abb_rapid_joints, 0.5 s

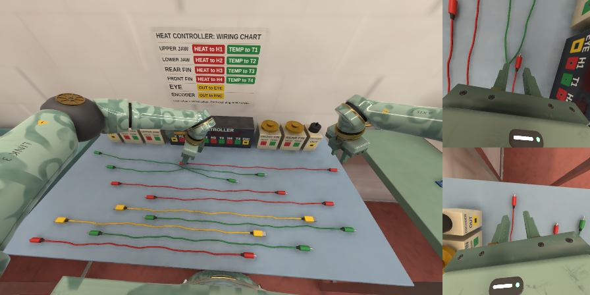R joints 105 54 -115 92 -134 99 -97, 515 -411 115, 6 -36 -93, -96 -29 5, 30. L joints 95 17 -114 79 -132 106 -59, 520 177 56, 1 41 -91, 100 1 1, 30. Torso joints 351. Base. Camera 141 4 537, 68 4 -73, 6 -100 0
T_ROB_R: MoveAbsJ [104.9,53.6,-115.3,92.2,-134.4,98.6,-96.6], vmax, fine, tool0;
T_ROB_R: g_MoveTo 30.0;
T_ROB_L: MoveAbsJ [94.7,17.2,-113.5,78.7,-132.1,106.2,-59.3], vmax, fine, tool0;
T_ROB_L: g_MoveTo 29.7;
Set_torso [350.9];
Set_base [0.0,0.0,0.0];

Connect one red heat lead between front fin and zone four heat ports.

T_ROB_R: MoveAbsJ [95.0,50.3,-114.0,78.4,-136.1,92.8,-84.2], vmax, fine, tool0;
T_ROB_L: MoveAbsJ [93.7,16.9,-113.6,77.8,-132.3,105.5,-59.0], vmax, fine, tool0;
Set_base [0.2,0.0,0.0];
